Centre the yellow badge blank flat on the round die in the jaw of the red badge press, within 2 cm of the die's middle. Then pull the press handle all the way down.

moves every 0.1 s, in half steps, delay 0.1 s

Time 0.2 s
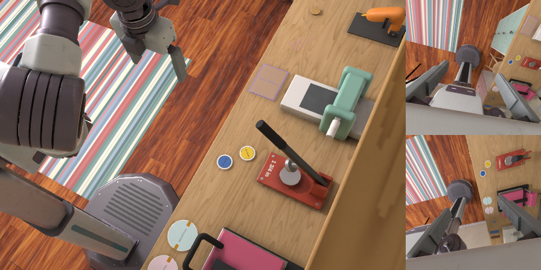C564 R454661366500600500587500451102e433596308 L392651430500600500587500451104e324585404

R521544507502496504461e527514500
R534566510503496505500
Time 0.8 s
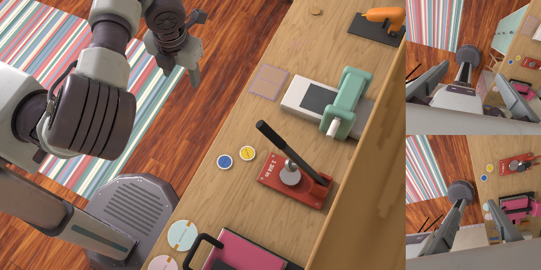C564 R464680370495600502589505454060e446604308 L393651430500600500587500451104e324585404

R535618512512500501500
R529618510513502500500
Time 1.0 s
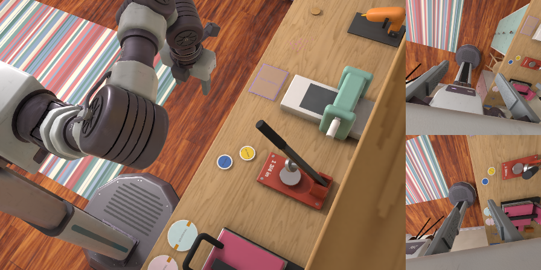C564 R468692371493600506589509455060e455611307 L393651430500600500587500451104e324585404

R525618510517504498500
R524620508517504498500
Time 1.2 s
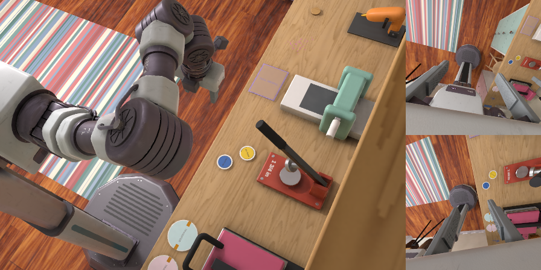C564 R471703372493599510588511454060e461619306 L392651430500600500587500451104e323585404

R523620507518506496500
R520620506517506494500
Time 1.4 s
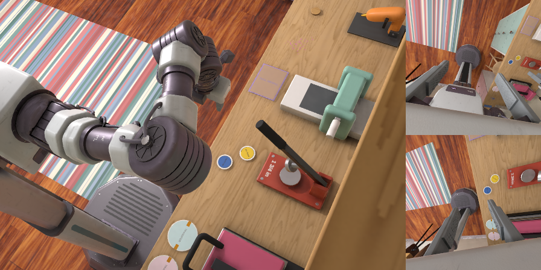C564 R474715373493599516588513454060e467629303 L392651430500600500587500451104e323585404

R516616506517508494500
R513608505516508492500e515578475
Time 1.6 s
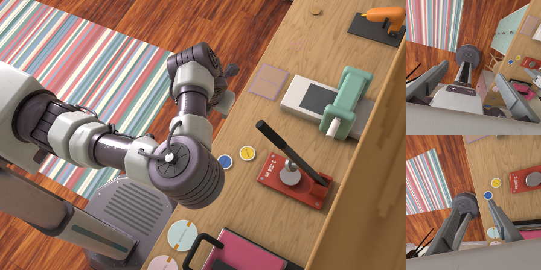C564 R476727374495598521587515453060e472641300 L393651430500600500587500451104e323585404

R514604502517510490500
R513610500519514489500
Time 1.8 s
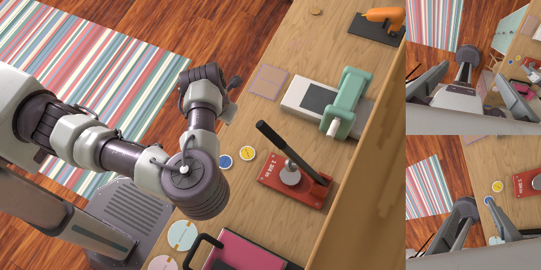C564 R477737374497596527586516451060e474650298 L393651430500600500587500451104e323585404

R514614498522516485500
R519614493523520482500
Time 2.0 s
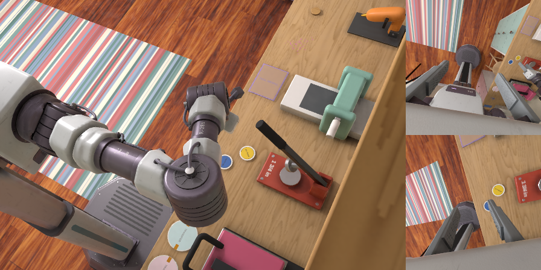C564 R479748374502595533584516448060e474653296 L392651430500600500587500451104e323585404

R521604488522522481500
R522594485521524479500
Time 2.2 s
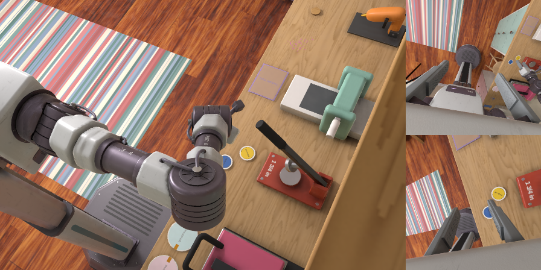C564 R480759374509592539581516444060e474656296 L392651430500600500587500451104e323585404

R523580482519524475500
R526564481516526473500
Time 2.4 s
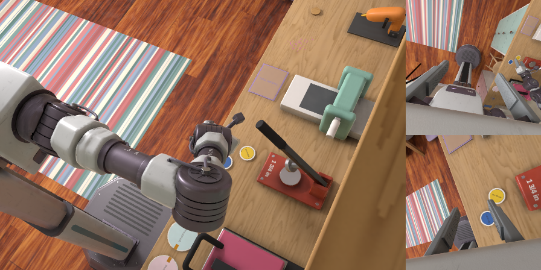C564 R483768373518588544578515439060e475660296 L393651430500600500587500451104e323585404

R527550478515526471500
R529536477512526470500
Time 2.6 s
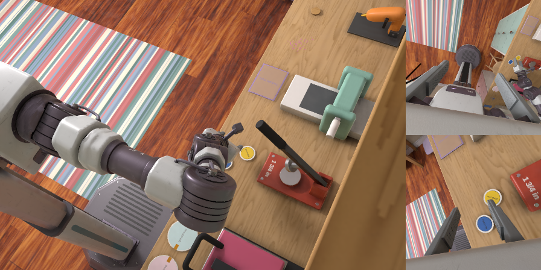C564 R485774371529584546574511433060e475665296 L393651430500600500587500451104e323585404

R528522475510526471500
R526510476508524474500
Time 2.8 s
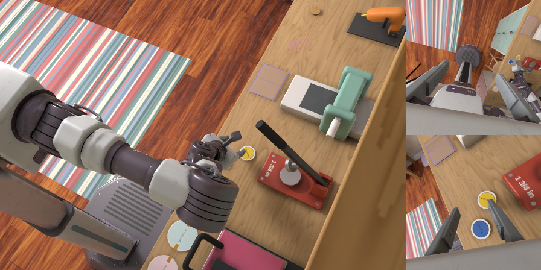C564 R488778369540579546569507428060e476670297 L392651430500600500587500451104e323585404

R524502480505520478500
R519496484502514481500
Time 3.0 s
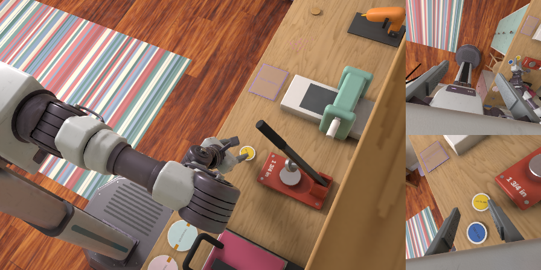C564 R491779367550574545563504423060e476676297 L392651430500600500587500451104e323585404

R513494489502510486500
R507496492
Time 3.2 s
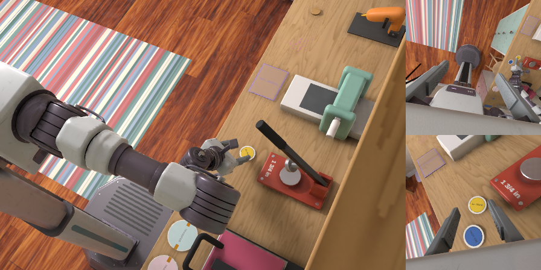C564 R492779366556571543560501420060e476680298 L392651430500600500587500451104e323585404

R502496495502504495500
hold
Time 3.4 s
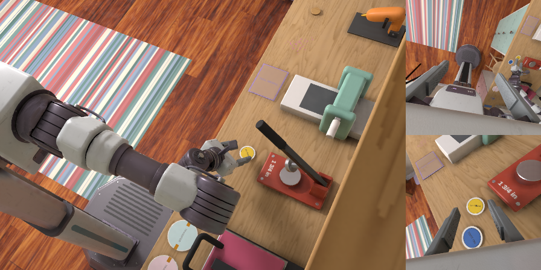C564 R493778365558570542559500419060e476681298 L392651430500600500587500451104e323585404

R497498499
hold
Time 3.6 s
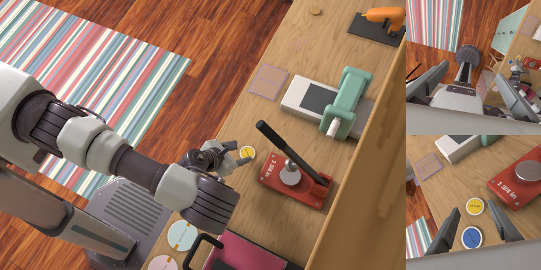C564 R493778365559569542558500419060e476682298 L392651430500600500587500451104e323585404

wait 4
R495496498
hold
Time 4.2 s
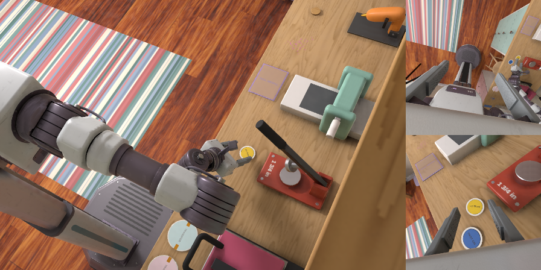C564 R493778365559569542558500419060e476683298 L392651430500600500587500451104e323585404

R495496498
hold
